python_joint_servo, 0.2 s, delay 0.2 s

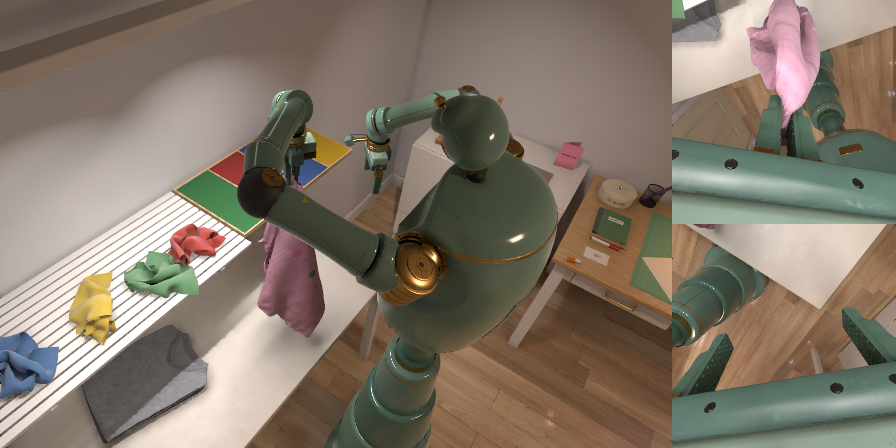R joints 85 56 -91 120 118 -105 53, 369 -234 1352, 0 0 -100, 71 -71 0, 110. L joints 117 25 -102 95 148 -107 68, 426 96 1521, 0 0 -100, -53 -85 0, 8. Torso joints 714. Base. Camera -167 825 2302, 37 -61 -70, -81 -58 8
right.servo_j([1.486, 0.972, -1.588, 2.103, 2.061, -1.833, 0.923])
right.gripper.move(0.110)
left.servo_j([2.048, 0.445, -1.780, 1.652, 2.591, -1.871, 1.193])
left.gripper.move(0.008)
torso.move(0.714)
base.move(0.000, 0.000, 0.000)

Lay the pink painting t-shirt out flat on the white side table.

left.servo_j([2.012, 0.461, -1.726, 1.667, 2.587, -1.923, 1.017])
left.gripper.move(0.007)
